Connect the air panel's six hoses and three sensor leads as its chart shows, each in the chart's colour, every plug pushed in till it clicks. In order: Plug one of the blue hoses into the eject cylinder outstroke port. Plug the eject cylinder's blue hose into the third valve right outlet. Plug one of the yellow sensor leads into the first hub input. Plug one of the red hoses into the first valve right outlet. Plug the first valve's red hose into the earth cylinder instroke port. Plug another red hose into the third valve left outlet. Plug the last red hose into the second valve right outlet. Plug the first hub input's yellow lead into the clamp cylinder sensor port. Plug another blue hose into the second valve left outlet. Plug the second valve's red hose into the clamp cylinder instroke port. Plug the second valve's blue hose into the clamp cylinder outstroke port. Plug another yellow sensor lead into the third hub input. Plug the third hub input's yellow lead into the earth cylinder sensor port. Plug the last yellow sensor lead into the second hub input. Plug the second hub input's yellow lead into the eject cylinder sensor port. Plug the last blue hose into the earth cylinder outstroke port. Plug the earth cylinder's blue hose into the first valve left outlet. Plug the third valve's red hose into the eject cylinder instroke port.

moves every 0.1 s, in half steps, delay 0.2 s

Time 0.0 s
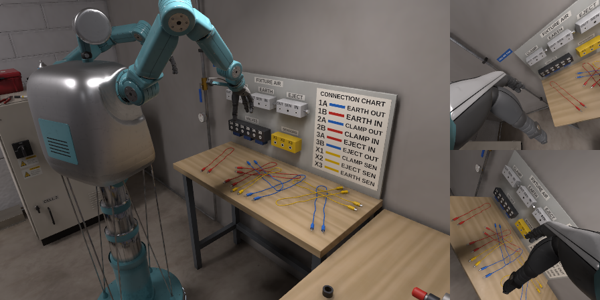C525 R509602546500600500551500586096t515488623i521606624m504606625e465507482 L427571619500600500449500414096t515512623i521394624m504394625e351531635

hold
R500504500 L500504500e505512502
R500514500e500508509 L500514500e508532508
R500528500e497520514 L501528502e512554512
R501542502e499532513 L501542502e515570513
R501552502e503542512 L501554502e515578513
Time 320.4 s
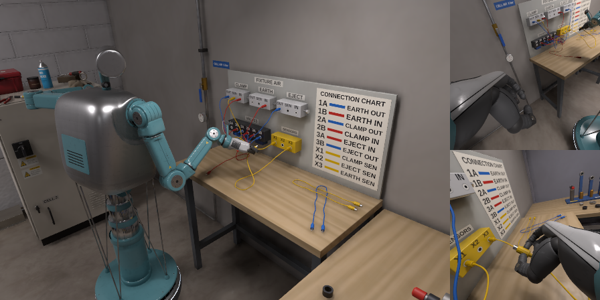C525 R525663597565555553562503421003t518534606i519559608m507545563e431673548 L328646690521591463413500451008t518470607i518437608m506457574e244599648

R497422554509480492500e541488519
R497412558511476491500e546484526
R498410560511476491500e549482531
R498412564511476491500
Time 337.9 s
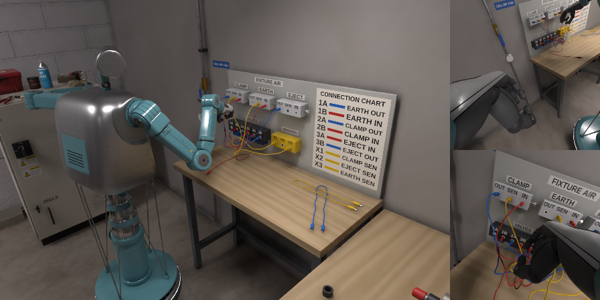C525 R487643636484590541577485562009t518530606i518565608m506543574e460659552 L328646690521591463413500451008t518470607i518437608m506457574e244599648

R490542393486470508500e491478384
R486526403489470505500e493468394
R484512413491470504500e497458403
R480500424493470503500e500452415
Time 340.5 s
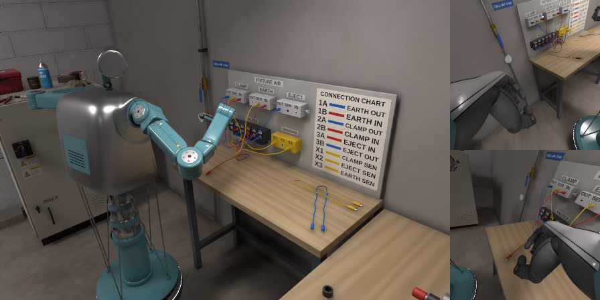C525 R476646583459591509521500598009t518530606i518565608m506543574e462631496 L335646689520590463412500453008t518470607i518437608m506457574e252599650

B511457461
B512452455
B513447450
B514442446
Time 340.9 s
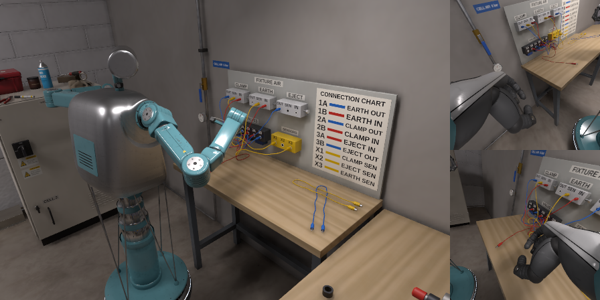C525 R492646564460591514531500595009t518530606i518565608m506543574e469631477 L364646684516590460407500463008t518470607i518437608m506457574e279599655

B515438443
B515435440
B516432438
B516431437
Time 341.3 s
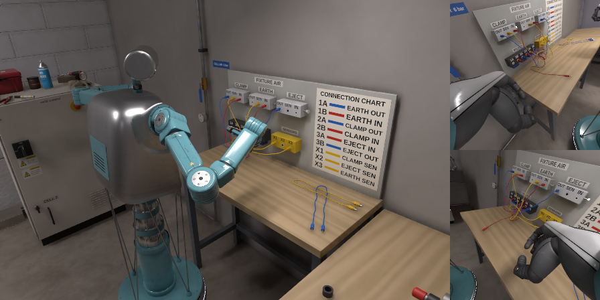C525 R513646530463591520547500588009t518530606i518565608m506543574e476631448 L406646670509590458402500479008t518470607i518437608m506457574e319599656

B516431436
B516431436
B516432437
B515433439
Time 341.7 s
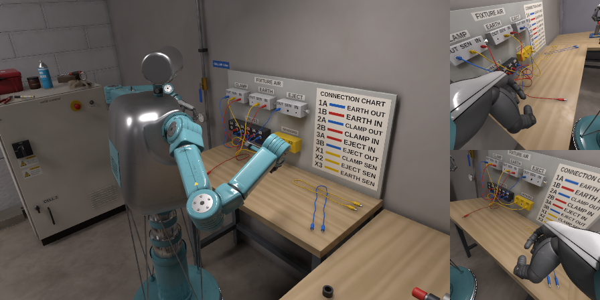C525 R530646488467591527563500578009t518530606i518565608m506543574e477631414 L452646646501590457400500498008t518470607i518437608m506457574e364599648

B515436442
B514440445
B513445448
B512449452
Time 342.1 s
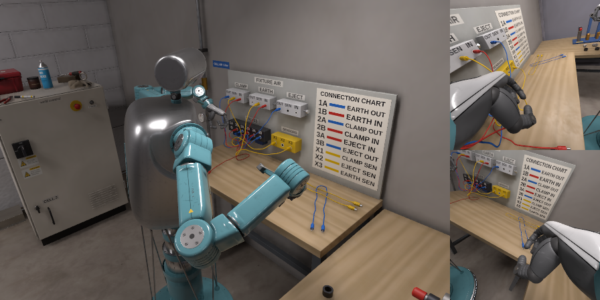C525 R538646445473590533576499565009t518530606i518565608m506543574e473631383 L490646615493591458401500516008t518470607i518437608m506457574e403599634

B512455458
B511461464
B509467470
B507474476
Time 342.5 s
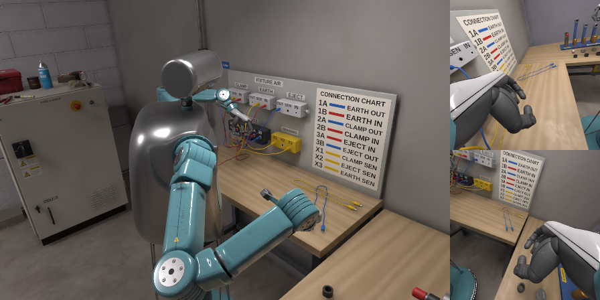C525 R538646412477590536584499554009t518530606i518565608m506543574e466631361 L514646587487591460405500530008t518470607i518437608m506457574e429599619

B505481482
B503489489
hold
hold
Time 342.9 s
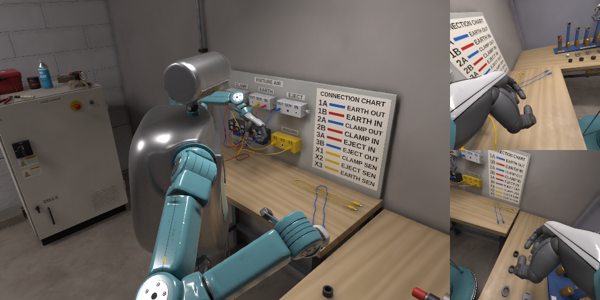C525 R537646397480590538588500548009t518530606i518565608m506543574e462631352 L525646572485591461407500536008t518470607i518437608m506457574e440599611

hold
hold
hold
hold
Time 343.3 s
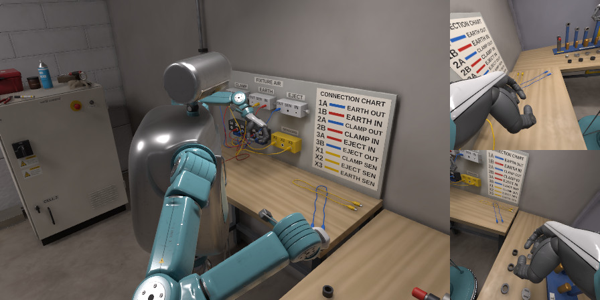C525 R537646397480591537588500548009t518530606i518565608m506543574e462631352 L525646572485591460407500536008t518470607i518437608m506457574e440599612

hold
hold
L503502501
L511504504504500500500
L521506508510498502500
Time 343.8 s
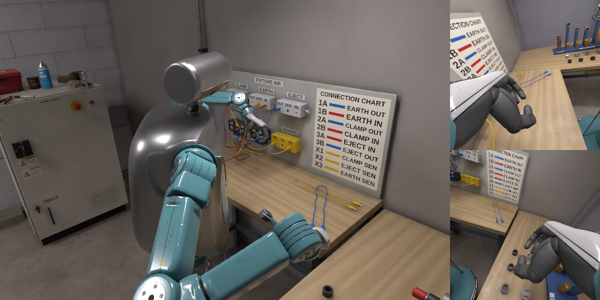C525 R537646396480591537588500548009t518530606i518565608m506543574e462631352 L525646572485591460407500536008t518470607i518437608m506457574e440599612

L531510511512498503500
L542512512517498504500
L554514514519496503500
L568516512522494501500
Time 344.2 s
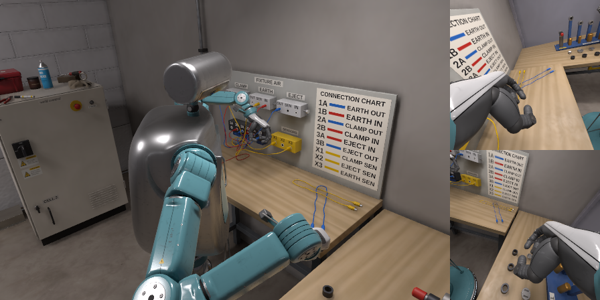C525 R537646396480591537588500548009t518530606i518565608m506543574e462631352 L530648574483593467407496535008t518470607i518437608m506457574e447599614

L579516507521494497500
L592516497522492495500
L603516486518490492500
L612518473514488487500e601526491
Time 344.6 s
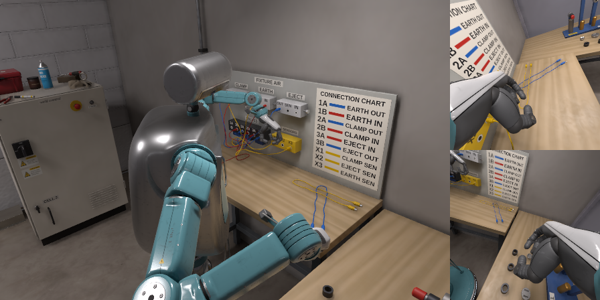C525 R537646396480591537588500548009t518530606i518565608m506543574e462631352 L545651577484597480405491531008t518470607i518437608m506457574e464600616

L618518461510486483500e599546483
L621520447505482481500e600558474
L620520435497478479500e595566463
L615520424490476478500e589572454
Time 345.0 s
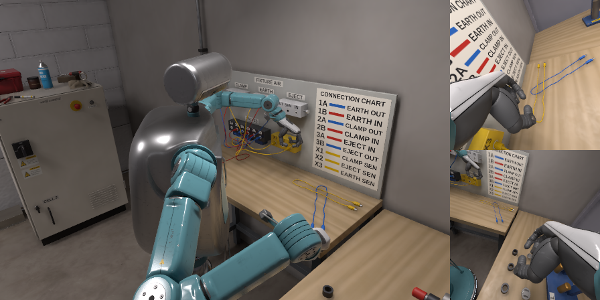C525 R537646396480591537588500548009t518530606i518565608m506543574e462631352 L569655570494599488402497521008t518470607i518437608m506457574e486608612

L608522418483474477500e578580444
L598524415478470479500e568586435
L587526418472468482500e555590426
L576532423469466485500e542592421
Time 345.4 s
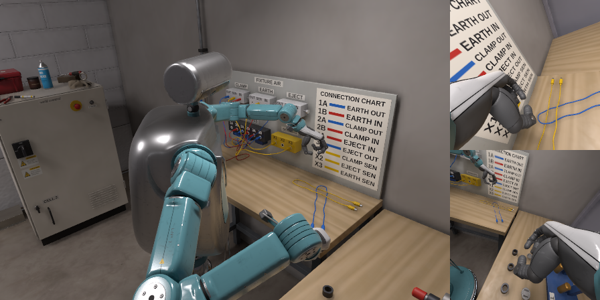C525 R537646396480591537588500548009t518530606i518565608m506543574e462631352 L593659554511597480401512504008t518470607i518437608m506457574e503624601

L563538429468462488500e529590417
L551542436467462490500e518584416
L538544446466462493500e507576416
L526548456468464497500e497570418
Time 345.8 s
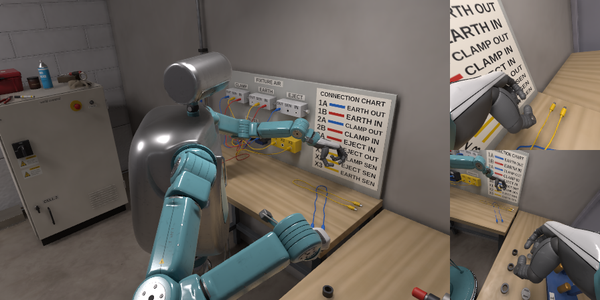C525 R537646396480591537588500548009t518530606i518565608m506543574e462631352 L609666538526589463405518475008t518470607i518437608m506457574e510642584

L518550462471466499500e492562423
L511552469477470501500e490550428
L504548474479472503500e488540438
L499542478482476504500e488532447
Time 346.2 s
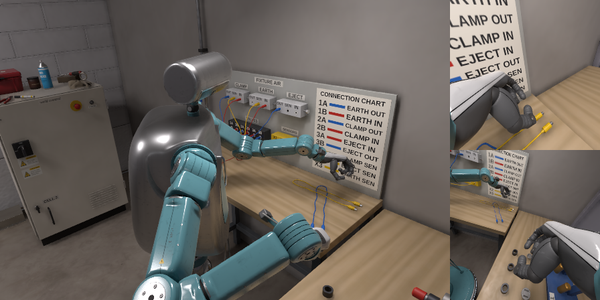C525 R537646396480591537588500548009t518530606i518565608m506543574e462631352 L614676528537580452414510449008t518470607i518437608m506457574e509654568

L497534484486482504500e489526459
L497526488493488503500e492518471
L499514494496492502500
L499506498
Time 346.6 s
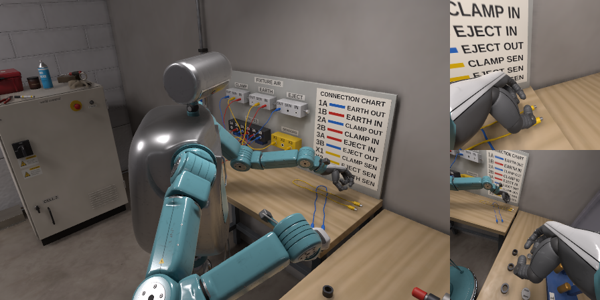C525 R537646396480591537588500548009t518530606i518565608m506543574e462631352 L615683524543575449423501436008t518470607i518437608m506457574e507660559

hold
hold
L500510500t500502500i499498500
L500522500t500503500i499497500
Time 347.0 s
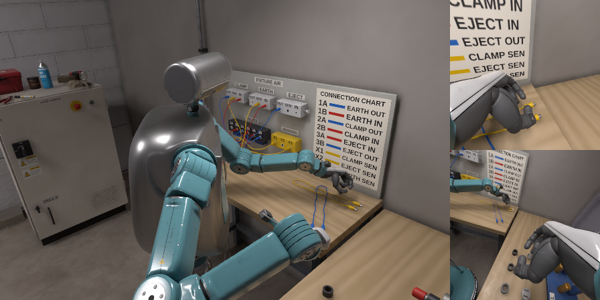C525 R537646396480591537588500548009t518530606i518565608m506543574e462631352 L614685524544575450424500434008t518470607i518437608m506457574e507660558

L499538498
L500546500497500499500
L498544501
L498532501
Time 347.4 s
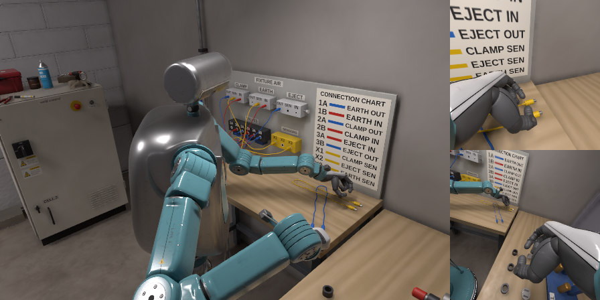C525 R537646396480591537588500548009t518530606i518565608m506543574e462631352 L615692523544574449424500435012t518472607i517434608m506457574e506661557

L500516500
hold
hold
hold
